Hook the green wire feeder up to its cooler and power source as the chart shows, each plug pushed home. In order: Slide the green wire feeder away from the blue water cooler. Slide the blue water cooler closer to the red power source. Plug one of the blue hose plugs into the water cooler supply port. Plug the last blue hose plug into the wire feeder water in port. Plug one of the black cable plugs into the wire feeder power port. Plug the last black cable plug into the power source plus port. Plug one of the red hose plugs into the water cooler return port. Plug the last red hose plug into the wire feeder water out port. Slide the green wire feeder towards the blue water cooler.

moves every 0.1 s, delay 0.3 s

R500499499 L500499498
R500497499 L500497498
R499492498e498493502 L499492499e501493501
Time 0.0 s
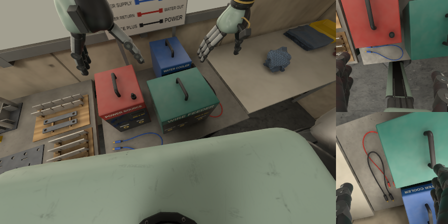C564 R551572353500600500401500485126t500425645i523574647m500574647r477574647e596482293 L462552317500600500599500515126t500576645i523426647m500426647r477426647e400481273

R499485498e499486502 L499486499e500486502
R500479498e499480502 L500480498e500480502
R500475498e498478501 L500475498e502478500
R500473499e497477500 L500473498e502477499
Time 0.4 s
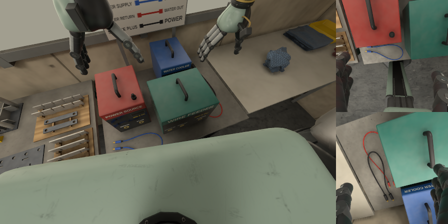C564 R551571353500600500401500485126t500425645i523574647m500574647r477574647e596483292 L461551317500600500599500515126t500576645i523426647m500426647r477426647e400482273

R499476499e497478501 L500477499e501479501
R499479499e498479502 L499479499e501480502
R499478499e498480502 L499478499e501479501
R500478499e499480502 L500478499e501479501
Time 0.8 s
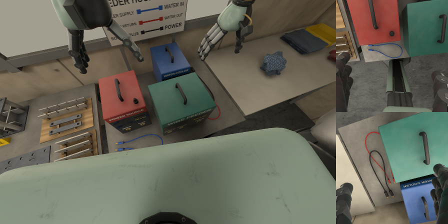C564 R551570353500600500401500485126t500425645i523574647m500574647r477574647e596483292 L462550316500600500599500515126t500576645i523426647m500426647r477426647e401481273

R500480498e499480502 L500480498e500480502
R500478498e498479502 L500478498e500479501
R500478498e498479502 L500479498e500480501
R499478498e498480502 L499479498e501480502
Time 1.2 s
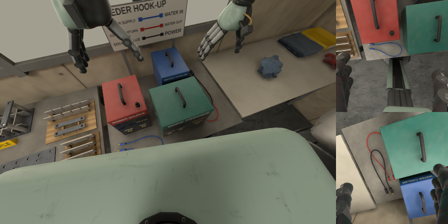C564 R551570353500600500401500485126t500425645i523574647m500574647r477574647e596483292 L462550317500600500599500515126t500576645i523426647m500426647r477426647e401481273

R499481498e499481503 L499481498e500481502
R499486499e500483505 L500486499e499483504
R500493499e499491504 L500494499
R500498499
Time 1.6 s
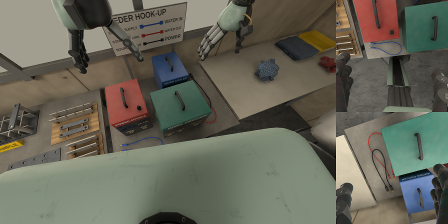C564 R551570353500600500401500485126t500425645i523574647m500574647r477574647e596483292 L461550316500600500599500515126t500576645i523426647m500426647r477426647e401481273

hold
hold
hold
hold
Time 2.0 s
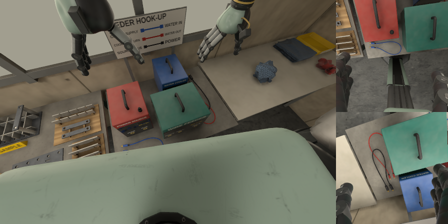C564 R551572353500600500401500485126t500425645i523574647m500574647r477574647e596482293 L462552317500600499599500515126t500576645i523426647m500426647r477426647e400481273

B502495500
B506485500
B512472500
B516461500
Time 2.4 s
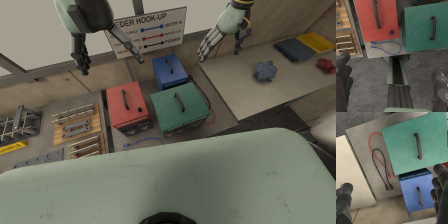C564 R551572353500600500401500485126t500425645i523574647m500574647r477574647e596482293 L462551316500600500599500515126t500576645i523426647m500426647r477426647e400481273

B520452500
B522447500
B524443500
B524442501
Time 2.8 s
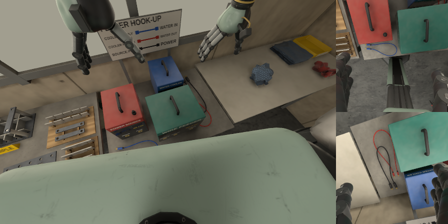C564 R552571353500600500401500485126t500425645i523574647m500574647r477574647e596482293 L463552317501600500599499515126t500576645i523426647m500426647r477426647e401481274

B522448501
B519453500
B516462500
B511473500
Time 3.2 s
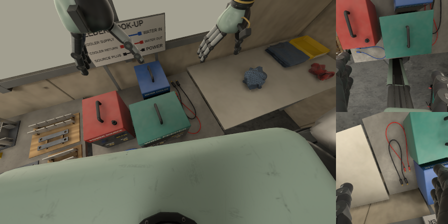C564 R550572353499600500401499485126t500425645i523574647m500574647r477574647e593482290 L461552316500600499599500515126t500576645i523426647m500426647r477426647e397481271

B506486500
hold
hold
hold
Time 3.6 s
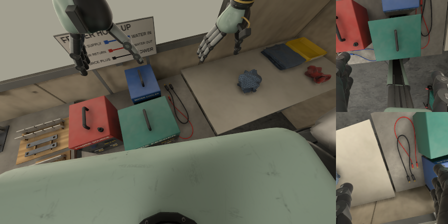C564 R550572352499600500401499485126t500425645i523574647m500574647r477574647e594482291 L461551316500600499599501515126t500576645i523426647m500426647r477426647e397481271

hold
hold
hold
hold
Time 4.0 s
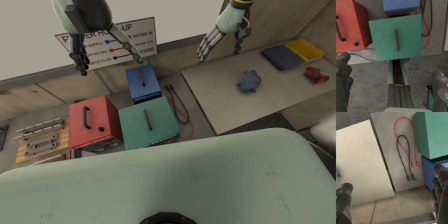C564 R551571353500600501401500485126t500425645i523574647m500574647r477574647e598482293 L461551316500600500599500515126t500576645i523426647m500426647r477426647e401481274

hold
hold
hold
L500511498499499500500t500496500i500504500m500504500r500504500e501502503
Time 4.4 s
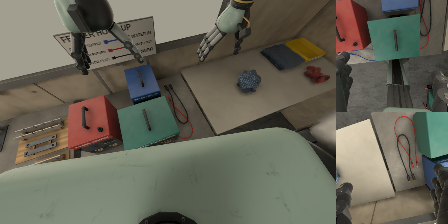C564 R551572353499600500401499485126t500425645i523574647m500574647r477574647e596482292 L462552316500600499599500515126t500576645i523426647m500426647r477426647e400481273

L503524499497498499500t500493500i500507500m500507500r500507500e501503505
L505536499495496499500t500490500i500510500m500510500r500510500e500507511
L506543498495495499500t500489500i500510500m500510500r500510500e499515519
L506548497494495499500t500490500i500511500m500511500r500511500e497522525
